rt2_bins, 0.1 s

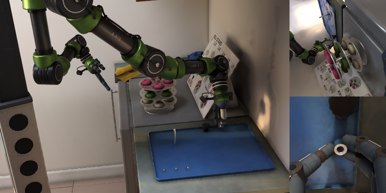R 647 -213 891, 0 0 -100, 35 94 0, 9, tips 0 -12 146, 12 15 147, -12 13 146. L 345 299 986, 18 -92 -35, 30 39 -87, 126, tips 0 75 145, 12 -74 147, -12 -74 147. Base. Camera -230 -1378 1704, 38 82 -42, 89 -45 -7

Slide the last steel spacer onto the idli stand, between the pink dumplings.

0 126 131 138 128 128 133 255 128 128 128 128 128 128 128 128 128 128 128 128 128 128 128 0 128 128 128 128 128 128 128 128 128 128 128 128
